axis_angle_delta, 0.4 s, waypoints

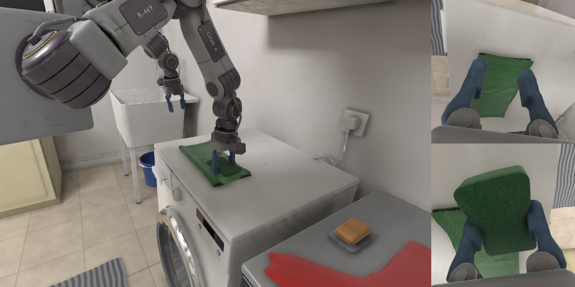R 375 -241 77, 0 0 -100, -100 9 0, 51. L 463 126 165, 17 -4 -99, 96 -23 17, 36. Base. Camera -42 -631 399, 64 66 -40, 73 -68 5

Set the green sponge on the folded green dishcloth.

right position: 6.2 10.5 0.3; rotation: 0.05 -0.05 -1.00 5.7; gripper: 5.0
left position: 0.0 0.0 0.0; rotation: -0.60 -0.79 -0.12 0.2
base: 0.0 0.0 0.0
